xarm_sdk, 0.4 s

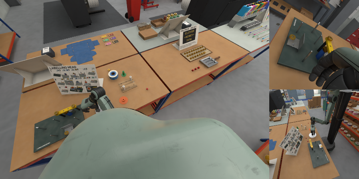R 461 182 126, 0 2 -100, 34 94 2, 48, tips 20 23 148, 31 89 150, 8 89 149, -13 49 80. Base. Head -26 59. Camera 90 -30 859, 45 -23 -86, -45 -89 0
arm.set_servo_cartesian([461.0, 182.0, 126.4, 179.0, -0.2, 159.9])
arm.set_gripper_position(352)
arm.move_thumb(19.6, 22.6, 148.5)
arm.move_index(30.7, 89.4, 149.8)
arm.move_middle(8.1, 89.4, 149.3)
arm.move_ring(-13.4, 48.5, 79.9)
base.move(0.0, 0.0, 0.0)
head.move(-26.5, 59.5)

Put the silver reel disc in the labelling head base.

arm.set_servo_cartesian([476.7, 116.0, 92.1, 180.0, -0.3, 159.4])
arm.set_gripper_position(353)
arm.move_thumb(19.4, 23.1, 148.5)
arm.move_middle(8.1, 89.2, 149.3)
arm.move_ring(-13.5, 48.5, 79.8)
base.move(-0.1, 0.0, 0.0)
